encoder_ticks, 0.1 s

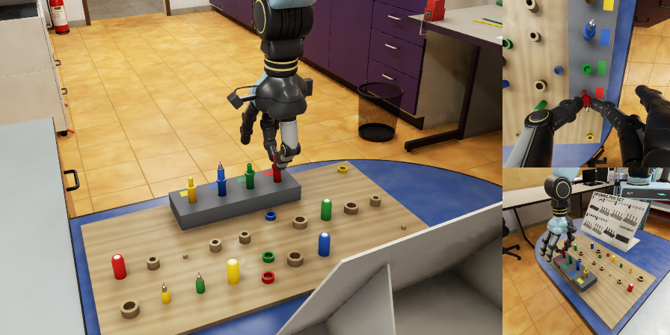R joints 29 46 -7 99 10 31 -4, 648 -393 105, 6 -4 -100, 79 -61 7, 9, tips 0 -16 176, 30 94 176, 0 16 178, -30 95 176. Torso joints 530. Camera 254 378 566, 44 -75 -49, -87 -49 -3
2376,2570,1970,3178,2160,2402,2006,9,0,-16,176,30,94,176,0,16,178,-30,95,176,530

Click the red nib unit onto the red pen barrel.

2376,2572,1970,3178,2160,2401,2005,11,0,-18,175,30,95,175,0,16,178,-30,96,176,530
